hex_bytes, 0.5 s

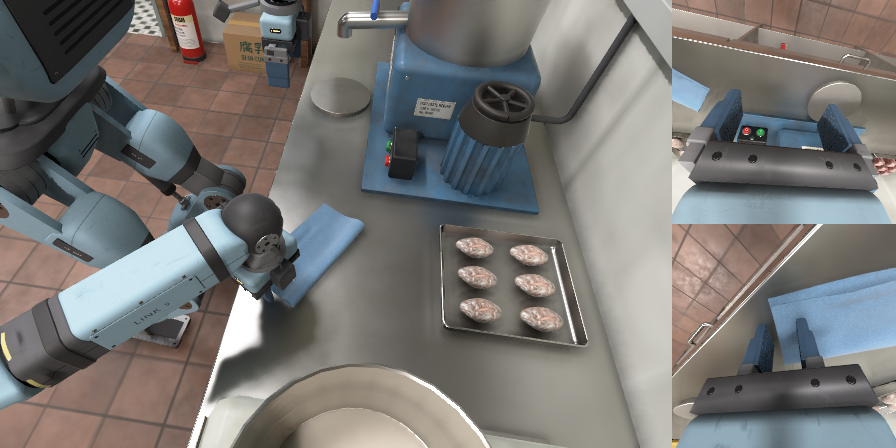R -79 562 301, 4 100 7, 61 -8 79, 31. L -77 403 674, 0 100 0, 14 0 99, 94. Camera 576, 4 80 60, 100 -5 0

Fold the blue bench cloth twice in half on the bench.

80383582F8037F8801B71800800800800800800000
